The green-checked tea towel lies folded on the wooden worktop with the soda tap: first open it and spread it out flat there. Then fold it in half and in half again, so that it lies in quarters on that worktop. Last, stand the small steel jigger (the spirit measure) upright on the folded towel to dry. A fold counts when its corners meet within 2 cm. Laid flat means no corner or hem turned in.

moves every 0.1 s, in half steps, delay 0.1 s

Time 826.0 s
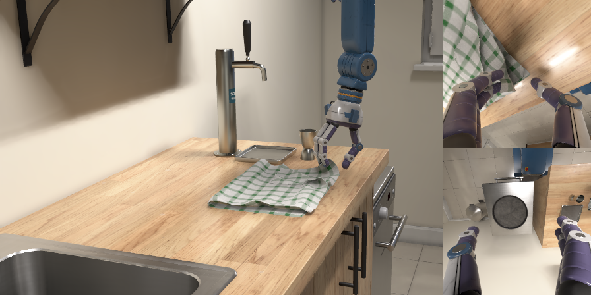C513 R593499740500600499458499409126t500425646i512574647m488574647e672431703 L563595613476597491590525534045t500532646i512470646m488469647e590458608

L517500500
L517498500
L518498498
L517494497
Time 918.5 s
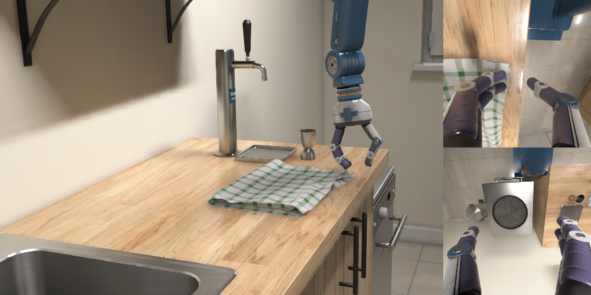C513 R593499740500600499458499409126t500425646i512574647m488574647e672431703 L575594604511599488588484455029t500522644i512476645m488476645e586458591

L514502468508510496500
hold
hold
Lm500499500
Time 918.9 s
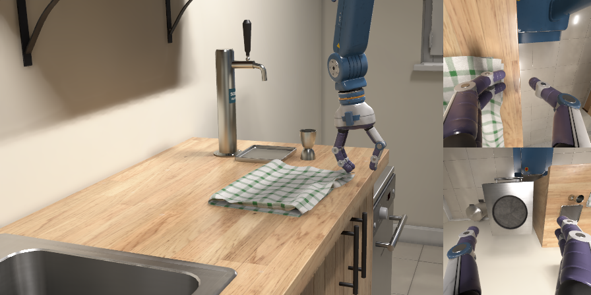C513 R593499739500600499458499409126t500425646i512574647m488574647e672431703 L576594600513599493585485449039t500529645i512473646m488473647e585462572

L509500490
L509508487
L510518485
L509520487
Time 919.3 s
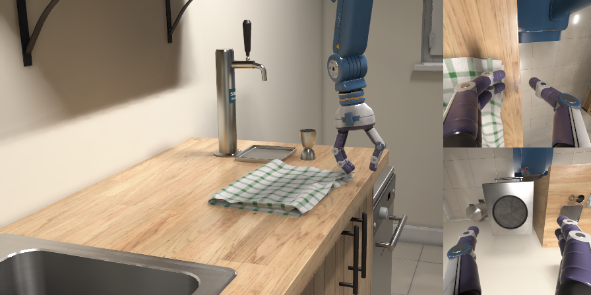C513 R593499740500600499458499409126t500425646i512574647m488574647e672431703 L576596600513599493585485449039t500529645i512473646m488472647e585462574

L508516488
L507510490
L509506490
L511502488
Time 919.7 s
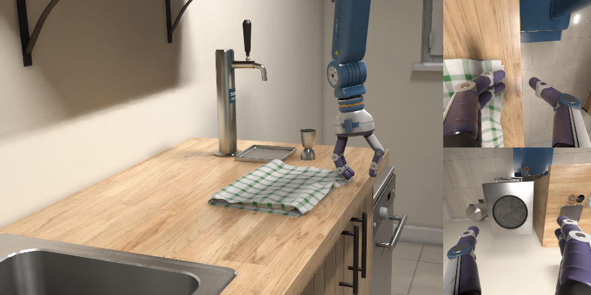C513 R593499740500600499458499409126t500425646i512574647m488574647e672431703 L576599600513599492585485449039t500529645i512473646m488472647e582464576

hold
L508500488498500499500
L504500493i500499500
L503500495
